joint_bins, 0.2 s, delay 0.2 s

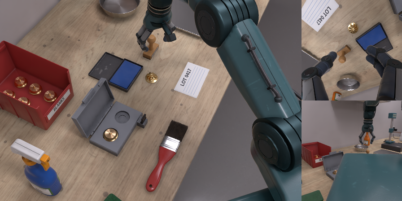R joints 1 -13 59 54 0 63 -88, 651 87 165, 7 1 -100, -16 99 0, 52, tips 0 -34 122, 10 33 123, -10 33 123. Torso joints 844. Camera 9 331 891, 52 -19 -83, -31 -95 3

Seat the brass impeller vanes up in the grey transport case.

129 127 129 127 128 128 128 144 128 128 128 128 128 128 128 128 128 115
